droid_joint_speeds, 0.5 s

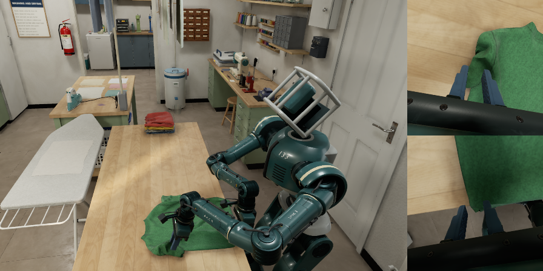R joints 66 -8 -82 100 61 -101 102, 296 142 933, 11 9 -99, 2 -100 -9, 29. L joints 81 35 -87 90 67 -78 58, 563 155 940, 31 0 -95, 1 -100 0, 24. Torso joints 416. Base. Camera 604 912 1790, -17 -87 -46, -98 18 2

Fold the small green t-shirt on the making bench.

[-0.04, 0.03, -0.09, -0.08, -0.05, 0.07, -0.06, 0.74, -0.10, 0.00, -0.03, -0.03, -0.08, 0.10, 0.00, 0.78, 0.000, 0.000, 0.000, 0.000]
